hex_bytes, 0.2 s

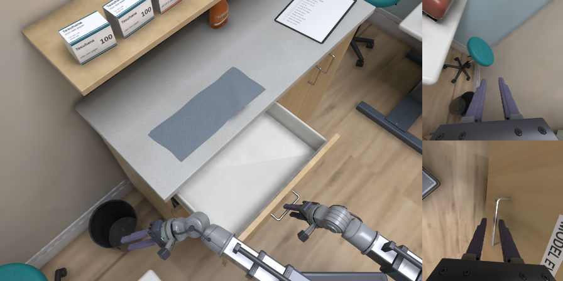R 265 1126 306, -34 87 35, -62 -49 62, 27. L -264 1020 177, -89 43 -14, -44 -78 44, 27. Camera 1865, -1 89 46, 100 1 0

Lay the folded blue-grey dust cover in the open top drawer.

7FF8037F3800800800AA680980D7FB800800800AA3
